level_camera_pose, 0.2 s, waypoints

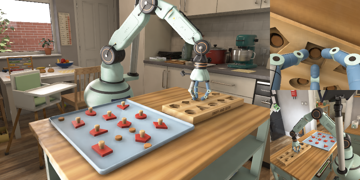R 325 295 946, 0 100 0, 89 0 46, 28, tips 0 -22 146, 20 11 146, -19 11 146. Base. Camera 1224, 0 26 97, 100 0 0
R581574487500600500589500546028t500500500i500500500m500500500 B500500500

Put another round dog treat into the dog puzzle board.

R577567482500600500589500546029i500501500
